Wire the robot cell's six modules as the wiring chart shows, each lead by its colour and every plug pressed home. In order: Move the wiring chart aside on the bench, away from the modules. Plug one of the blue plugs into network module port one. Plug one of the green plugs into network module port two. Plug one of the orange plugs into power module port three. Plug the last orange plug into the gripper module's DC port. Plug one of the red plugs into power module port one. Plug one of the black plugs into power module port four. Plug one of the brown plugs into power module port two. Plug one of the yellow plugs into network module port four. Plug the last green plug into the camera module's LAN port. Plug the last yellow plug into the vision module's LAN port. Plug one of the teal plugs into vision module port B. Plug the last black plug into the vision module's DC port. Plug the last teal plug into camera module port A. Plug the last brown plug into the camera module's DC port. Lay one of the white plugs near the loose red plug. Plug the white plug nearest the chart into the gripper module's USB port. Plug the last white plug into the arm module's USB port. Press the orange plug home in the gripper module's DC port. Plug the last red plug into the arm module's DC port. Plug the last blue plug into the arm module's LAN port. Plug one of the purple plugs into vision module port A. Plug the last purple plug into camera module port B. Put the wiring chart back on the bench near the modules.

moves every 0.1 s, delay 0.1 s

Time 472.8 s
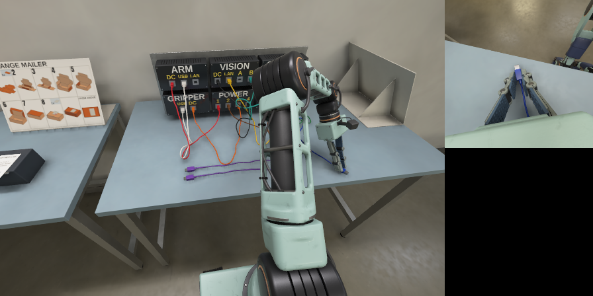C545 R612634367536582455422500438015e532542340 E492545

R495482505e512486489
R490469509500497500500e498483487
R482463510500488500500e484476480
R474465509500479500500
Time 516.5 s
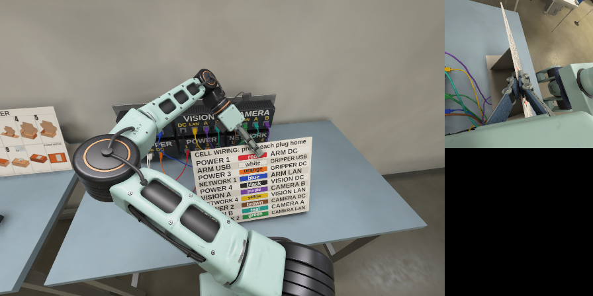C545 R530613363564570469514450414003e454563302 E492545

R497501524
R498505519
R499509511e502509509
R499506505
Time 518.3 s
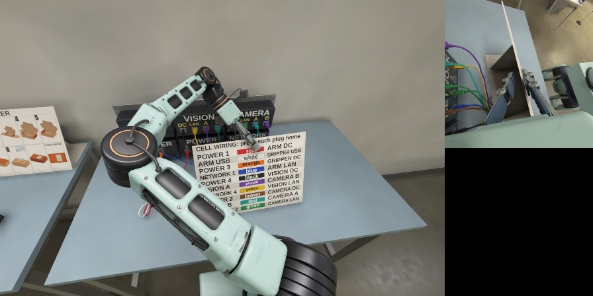C545 R528616373563571469515450415022e458566311 E492545

R499492504500500500500
R498480511
R498470517
R497464519500500501500
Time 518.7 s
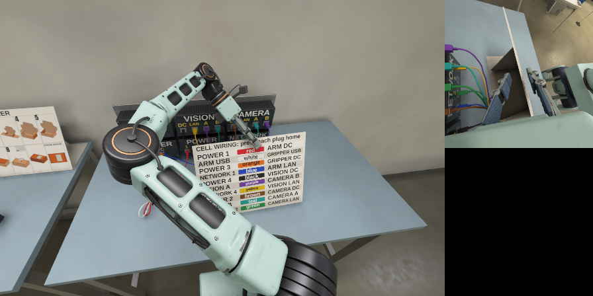C545 R528612376564571469515450415042e460564313 E492545

R498464514503496505500
R499467504507490513500e506463481
R500473493509486518500
R501479489508484520500
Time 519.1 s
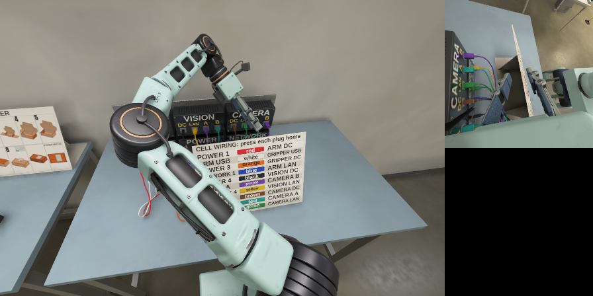C545 R527596381558578477526456414042e465553312 E492545

R501482488505483521500
R501484488503483521500
R500486490502485519500
R500489492501488515500
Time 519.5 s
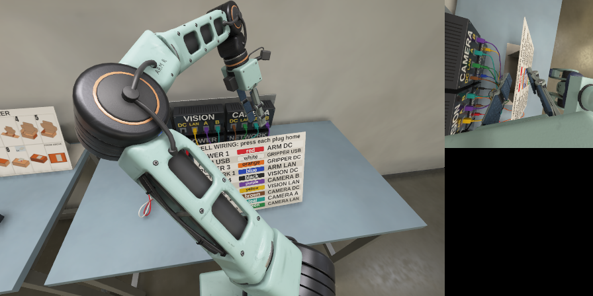C545 R527588376534594497557477422042e473531297 E492545

R500493496500492509500
R500497499499497503500
hold
hold
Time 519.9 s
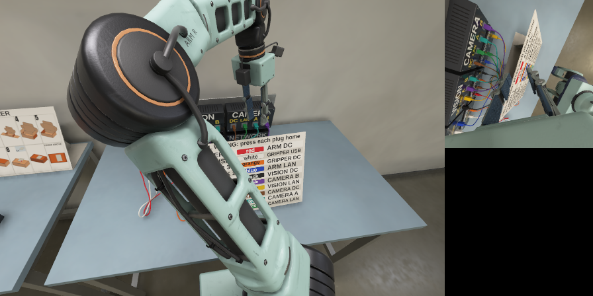C545 R528585374519598500570487430042e482522293 E492545

hold
hold
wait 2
R487504503502493500503
R473507506504486499506e490500482
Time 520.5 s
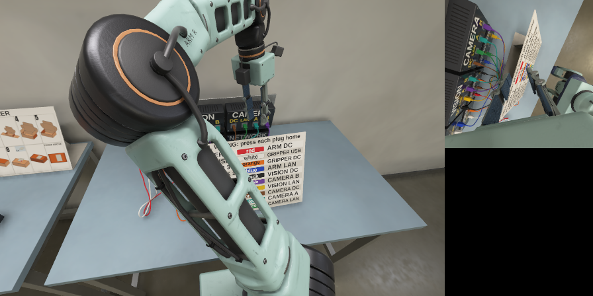C545 R527585374520598501570486430042e481522293 E492545

R460510509506481498500e488501475
R454512512508477499503e490499472
R452513512508475500500
R451513512508475500504
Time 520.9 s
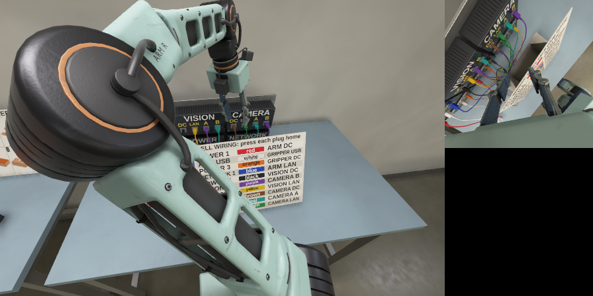C545 R509590378519597516588491454051e478522283 E492545

R449514512508475501500
R449513512508475502503
R451513512508476504500
R453513511507477504500e510493494
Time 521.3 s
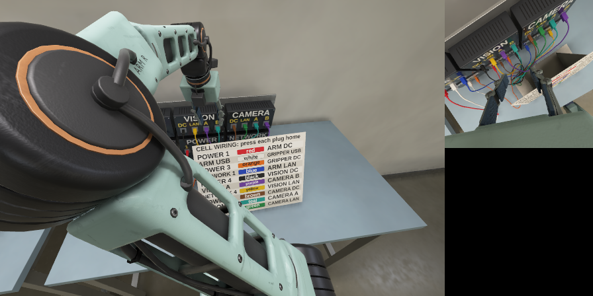C545 R486596383507594533599496490059e478520274 E492545

R463510509506481503500e508495498
R473506506504487503500e507495500
R487502503502493502500e505496501
hold
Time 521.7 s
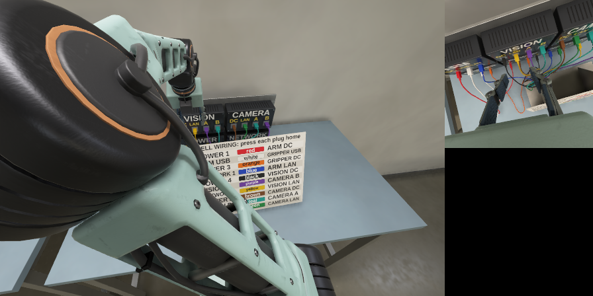C545 R472600386495592540599499514059e481518273 E492545

hold
R500500500
hold
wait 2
R499490492498500500500
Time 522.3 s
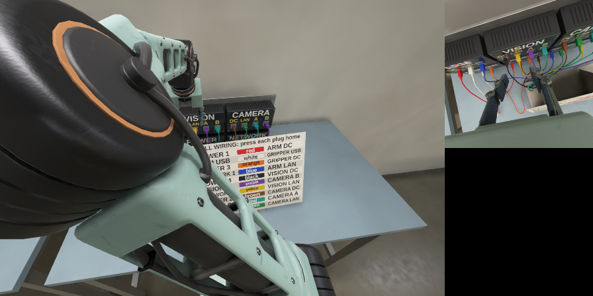C545 R472600387494591540599500515059e482517273 E492545

R498478482495500500500
R497468473492500499500
R497465471491500499500
R497471476492500499500e506497493
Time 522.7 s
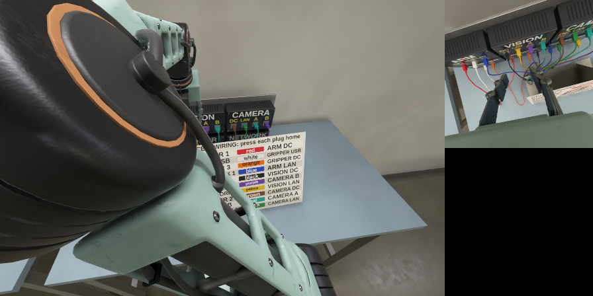C545 R471591379494594534599500515059e485515269 E492545

R498480483494500499500
R498490491496500499500
R500496497
hold
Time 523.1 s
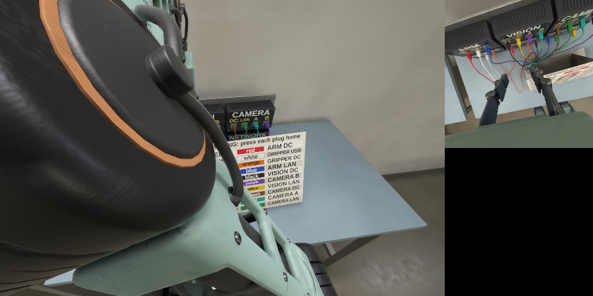C545 R470581371496596526599500516059e487514267 E492545

hold
hold
hold
hold
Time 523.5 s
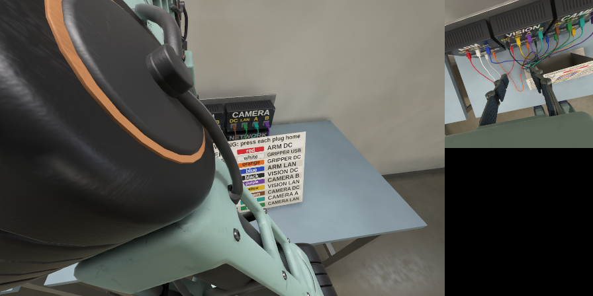C545 R470581371496597525599500515059e487514267 E492545

hold
hold
hold
hold
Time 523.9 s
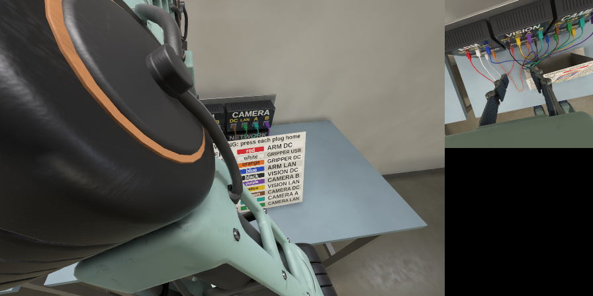C545 R470581371496597525599500516059e487514267 E492545

hold
hold
hold
hold
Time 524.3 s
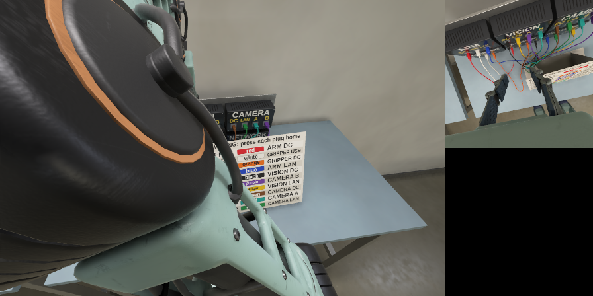C545 R470581371496597525599500516059e487514267 E492545

done
